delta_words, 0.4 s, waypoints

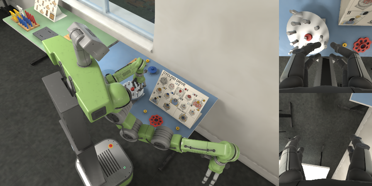R 420 1117 377, 0 100 0, 43 0 90, 126, tips 18 -74 147, 18 74 147, -18 74 147, -18 -74 147. L 41 1282 1088, 0 100 0, 75 0 -66, 23, tips 19 20 147, 18 -19 146, -18 -20 147, -18 20 146. Base. Camera 1462, 3 78 63, 100 -4 0

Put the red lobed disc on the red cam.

R right 0 L right 97 down 33 near 129 ccw 20 open 1t500500500i500500500m500500500r500500500 B500500500
